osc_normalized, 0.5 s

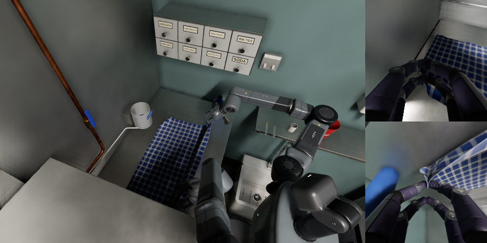R 481 -591 144, 45 -26 -85, 50 87 0, 0, tips 22 -5 176, 22 14 177, -22 6 177, -22 -7 177. L 484 -20 147, 64 32 -70, 41 -91 -4, 0, tips 22 5 177, 22 -7 178, -22 -9 176, -22 10 177. Camera 364 235 1078, 22 -60 -77, -93 -36 1

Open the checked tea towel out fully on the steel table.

[-0.424, -0.005, -0.439, 0.023, 0.058, -0.006, 1.00, 0.000, -0.039, 0.026, 0.000, 0.057, 0.038, 0.000, 0.058, 0.045, 0.000, -0.058, 0.045, -0.413, 0.000, -0.434, -0.054, 0.112, -0.032, 1.00, 0.000, 0.000, 0.000, 0.000, 0.000, 0.000, 0.000, 0.000, 0.000, 0.000, 0.000, 0.000]
